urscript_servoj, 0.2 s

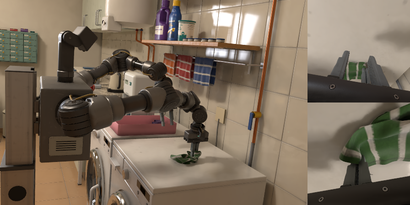R joints 103 -15 -134 39 -58 46 63, 668 -3 875, 3 10 -99, -100 -2 -3, 3. L joints 120 26 -117 93 -59 26 72, 590 169 984, 10 -24 -96, 99 3 10, 39. Torso joints 638. Base. Camera -50 -1242 1375, 36 92 -18, 93 -35 8
servoj([1.7959, -0.2596, -2.3444, 0.6832, -1.0118, 0.7943, 1.1071]) # right
rq_move(247) # right
servoj([2.0966, 0.4605, -2.0393, 1.6186, -1.0325, 0.4570, 1.2479]) # left
rq_move(164) # left
set_torso([0.638])
set_base([0.000, 0.000, 0.0000])

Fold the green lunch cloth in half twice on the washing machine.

servoj([1.7939, -0.2633, -2.3516, 0.6747, -1.0096, 0.8022, 1.1056]) # right
rq_move(255) # right
set_base([0.000, 0.000, 0.0001])
